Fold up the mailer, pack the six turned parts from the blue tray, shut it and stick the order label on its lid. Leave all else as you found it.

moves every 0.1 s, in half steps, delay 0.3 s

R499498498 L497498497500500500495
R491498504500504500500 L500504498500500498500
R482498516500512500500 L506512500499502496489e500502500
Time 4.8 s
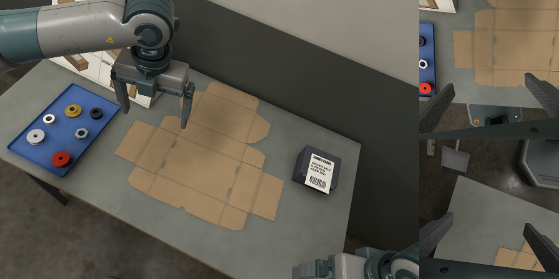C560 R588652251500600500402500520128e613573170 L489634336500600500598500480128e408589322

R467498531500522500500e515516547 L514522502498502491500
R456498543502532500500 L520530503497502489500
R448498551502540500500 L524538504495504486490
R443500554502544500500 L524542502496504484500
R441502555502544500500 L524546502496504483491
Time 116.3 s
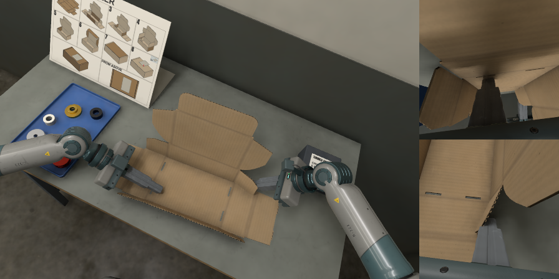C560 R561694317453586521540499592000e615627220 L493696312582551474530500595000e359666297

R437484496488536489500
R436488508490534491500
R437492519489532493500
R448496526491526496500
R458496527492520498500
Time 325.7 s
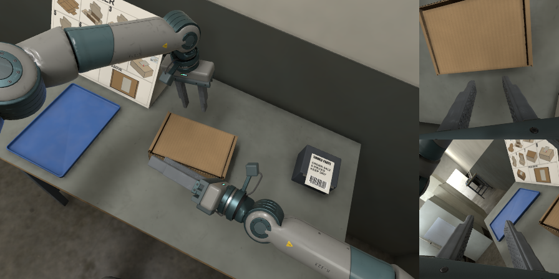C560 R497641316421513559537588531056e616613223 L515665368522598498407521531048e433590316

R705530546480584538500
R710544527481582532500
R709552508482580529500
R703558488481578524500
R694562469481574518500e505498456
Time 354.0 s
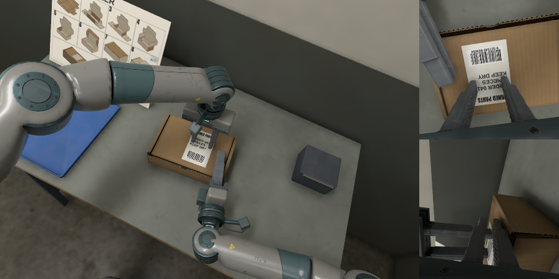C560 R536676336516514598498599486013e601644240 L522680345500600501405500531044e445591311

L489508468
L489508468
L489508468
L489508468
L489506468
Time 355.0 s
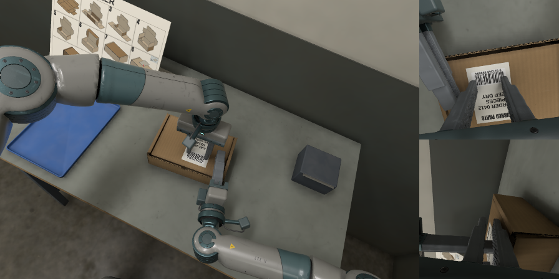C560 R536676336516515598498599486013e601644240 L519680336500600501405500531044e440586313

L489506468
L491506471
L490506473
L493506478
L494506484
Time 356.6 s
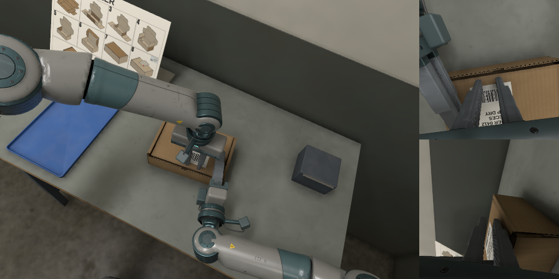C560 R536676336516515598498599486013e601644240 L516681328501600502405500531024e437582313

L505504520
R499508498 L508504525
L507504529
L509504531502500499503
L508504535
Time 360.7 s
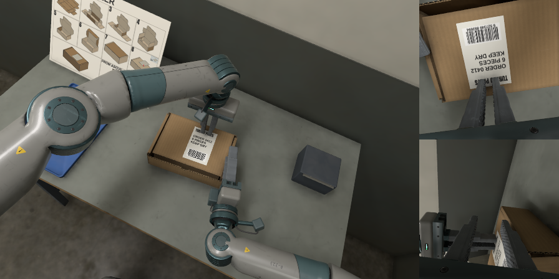C560 R546668332516515598498599485053e608635231 L526680356501600503405500531012e455599306

R580472462500496500507
R578472462500496500500
R578472460500494500508
R576474460
R574478459500494500504
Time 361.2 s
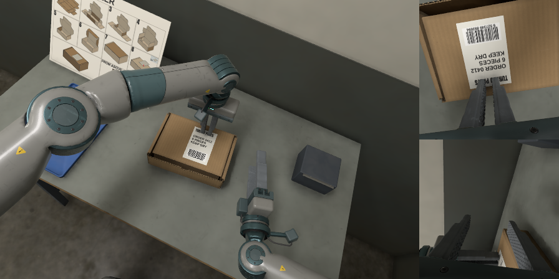C560 R563663325514515598498599485068e617624212 L526680356501600503405500531012e455600306

R565482463
R555486471
R535490482
hold
hold
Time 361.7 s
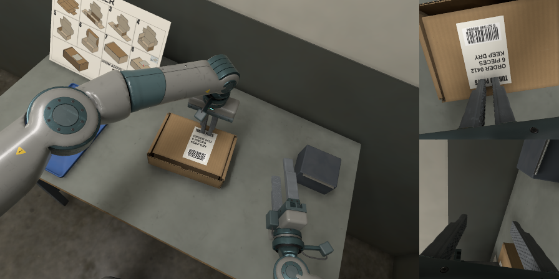C560 R577658318511515598499599485080e620615193 L526680356501600503405500531012e455600306

hold
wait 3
L498504500
L497504495
L496504493
L495504488
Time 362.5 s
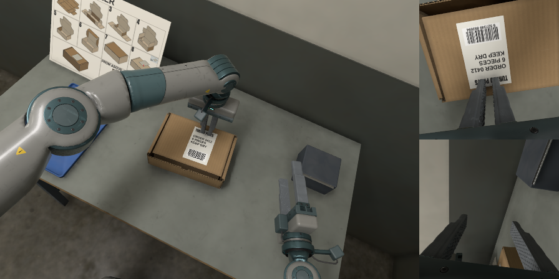C560 R579658317511515598499599485080e620614190 L526680356501600503405500531012e455600306

L493506486
L492506482
L491506479
L491506479
L492506482
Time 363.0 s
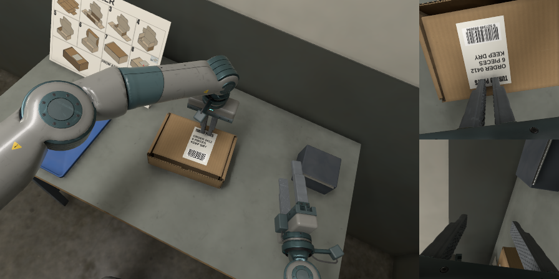C560 R579658317511515598498599485080e620614190 L525680356502600505405500531012e453598308

L494506484
hold
hold
hold
hold
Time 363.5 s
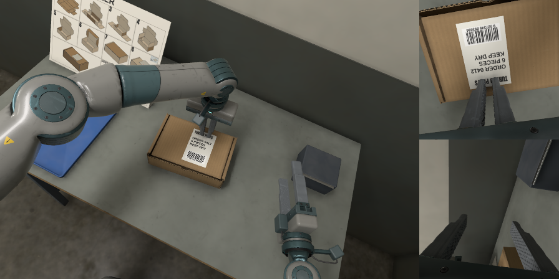C560 R579658317511515598499599485080e620614190 L525680354502600505405500531012e451596309

L498498493
L498488493498500500505
L498472493
L495454495500500500517
L488434489505502497500
L480422481510504494518
L460416471515508491500
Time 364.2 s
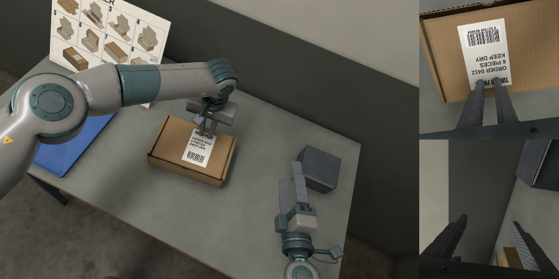C560 R579658317511515598498599485080e620614190 L525678353502600504405500531031e450594309

L441418464515510489518
L426420458518510488500
L420424457518510488512
L419426461519514488500
R499498498 L421428463523518489511
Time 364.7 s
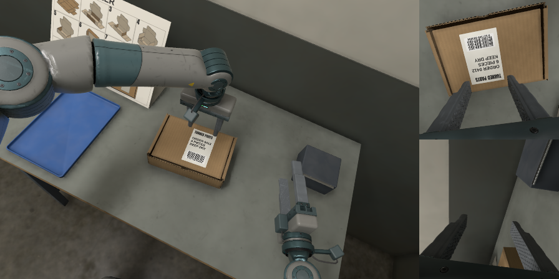C560 R579658317511515598499599485080e620614190 L519664350506599512406502535070e433576313

L421428463525520490500
L423432462525520490507
L431442464523518491500e410432479
L441454471518516492500
L462470480512510495500
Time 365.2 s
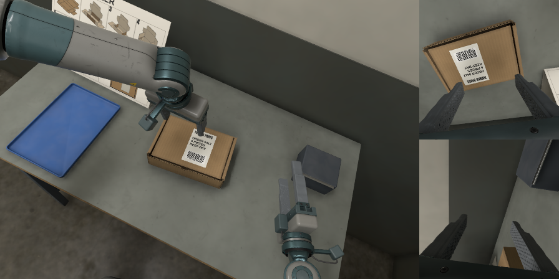C560 R579658317511515598499599485080e620614190 L504649343516595527411502545100e410557312

hold
hold
hold
hold
hold
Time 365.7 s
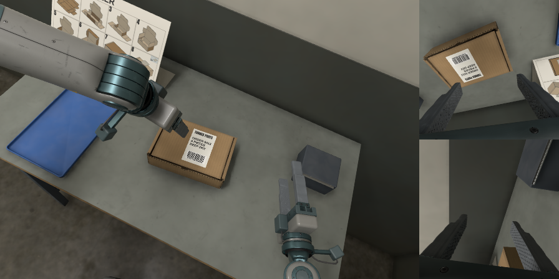C560 R579658317511515598499599485080e620614190 L495642338523591535415501552100e400550310

hold
hold
hold
L498498501
hold
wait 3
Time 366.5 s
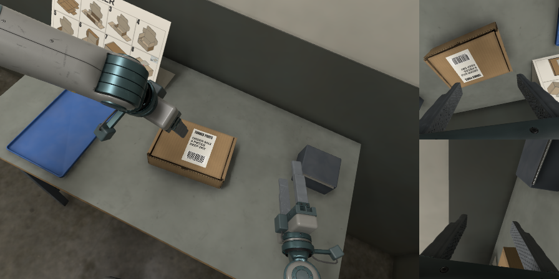C560 R579658317511515598499599485080e620614190 L495642338523591535415501552100e400550310

hold
hold
hold
hold
hold
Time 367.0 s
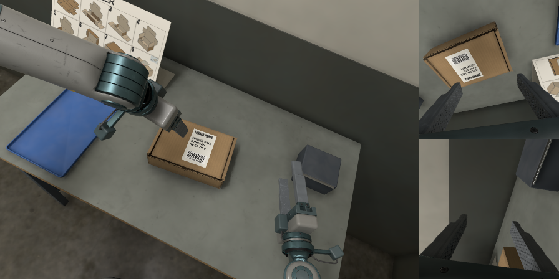C560 R579658317511515598499599485080e620614190 L495642338523591535415501552100e400550310

hold
hold
hold
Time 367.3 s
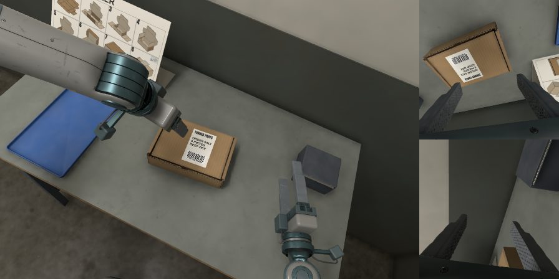C560 R579658317511515598499599485080e620614190 L495642338523591535415501552100e400550310

hold
hold
hold
hold
hold
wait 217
done
